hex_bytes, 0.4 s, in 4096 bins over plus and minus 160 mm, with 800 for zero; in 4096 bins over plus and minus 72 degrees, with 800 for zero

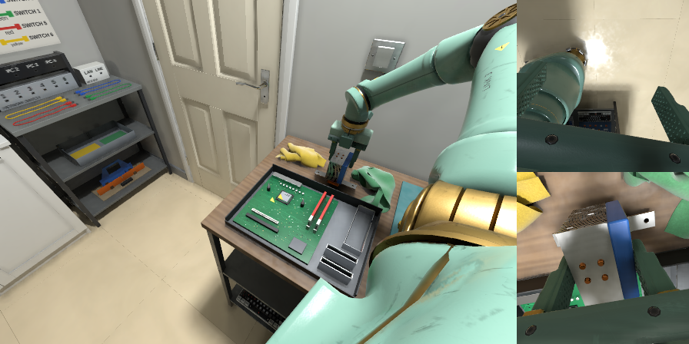R 271 456 547, 0 100 0, 84 0 -55, 56. L -488 349 -322, -1 100 0, -69 0 73, 110. Base. Head -43 43. Camera 567, 0 68 73, 100 0 0

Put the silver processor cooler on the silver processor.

76B79658280080080095B800800800800800800000800800800800800
